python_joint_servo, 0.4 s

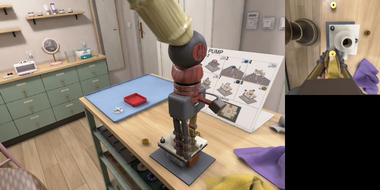R joints 14 12 33 98 0 37 -108, 534 -125 100, 0 0 -100, 100 6 0, 23. Torso joints 255. Camera 209 -385 466, 54 73 -42, 77 -63 -11
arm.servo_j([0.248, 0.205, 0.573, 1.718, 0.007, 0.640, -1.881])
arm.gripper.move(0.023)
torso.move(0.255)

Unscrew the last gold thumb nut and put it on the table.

arm.servo_j([0.243, 0.202, 0.575, 1.717, 0.001, 0.631, -2.136])
arm.gripper.move(0.038)
